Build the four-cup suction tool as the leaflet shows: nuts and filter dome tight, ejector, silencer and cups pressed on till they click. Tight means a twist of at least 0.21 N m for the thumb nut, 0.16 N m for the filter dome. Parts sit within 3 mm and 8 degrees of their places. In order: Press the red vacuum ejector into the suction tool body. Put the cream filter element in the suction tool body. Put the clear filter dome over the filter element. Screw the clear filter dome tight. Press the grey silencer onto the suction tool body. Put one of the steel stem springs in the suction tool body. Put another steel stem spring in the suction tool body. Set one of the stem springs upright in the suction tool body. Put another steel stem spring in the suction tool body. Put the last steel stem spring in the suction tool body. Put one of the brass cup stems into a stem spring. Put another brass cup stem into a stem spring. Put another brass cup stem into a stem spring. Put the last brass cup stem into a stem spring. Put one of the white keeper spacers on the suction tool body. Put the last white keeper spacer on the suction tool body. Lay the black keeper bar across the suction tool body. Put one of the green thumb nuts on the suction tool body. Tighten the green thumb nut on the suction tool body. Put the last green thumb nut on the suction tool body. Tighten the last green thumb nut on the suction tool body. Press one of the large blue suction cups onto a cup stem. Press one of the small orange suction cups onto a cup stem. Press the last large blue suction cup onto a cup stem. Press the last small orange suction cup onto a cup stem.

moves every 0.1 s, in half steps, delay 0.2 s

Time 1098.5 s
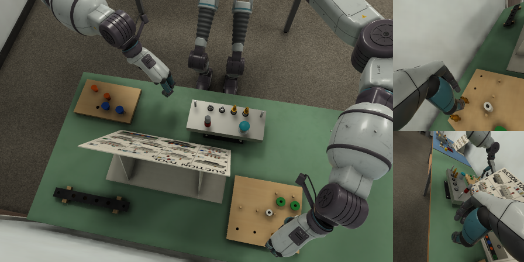C569 R459719384500600500574500432032t521532653i534584655m509585654e350674471 L551721255500600500571500570010t521464653i523420655m509446593e616659375

L502512500
L504524499
L504532499
L502528498
L500520498
L498512500
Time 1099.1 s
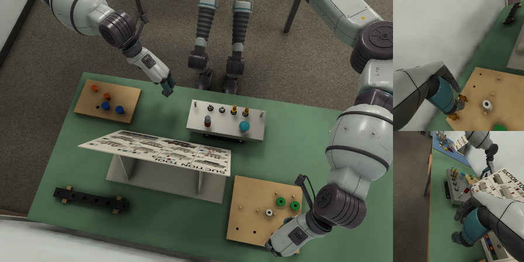C569 R459719384500600500574500432032t521532653i534584655m509585654e350674471 L552726255500600500571500570010t521464653i523420655m509446593e616662374

hold
hold
hold
Lt500496500i500505500
Lt500495500i501506500
Lt500495500i501506500
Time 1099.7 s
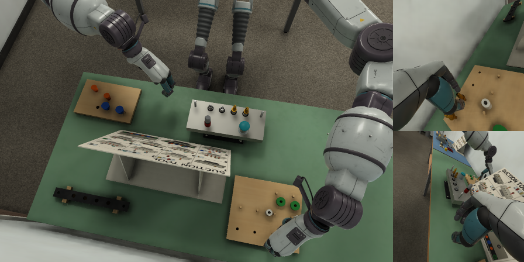C569 R459719384500600500574500432032t521532653i534584655m509585654e350674471 L551728255500600500571500570010t521464653i523420655m509446593e616662374

Lt500495500i501507500
Lt500496500i501506500
Lt500496500i501506500
L500502500t500497499i500504499
Lt501493498i501508497m500500497
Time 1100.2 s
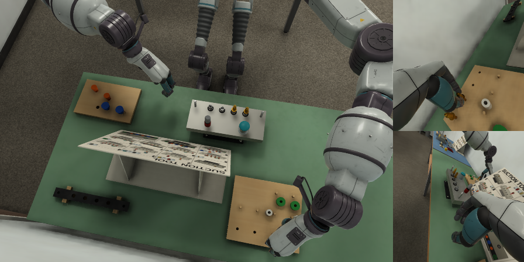C569 R459719384500600500574500432032t521532653i534584655m509585654e350674471 L551728255500600500571500570000t521458654i524428656m509446593e616662374

Lt501488496i501511495m500501496
Li502511496
Lt501487496i502512496m500500496
Li502513496m500500496
Lm500500496
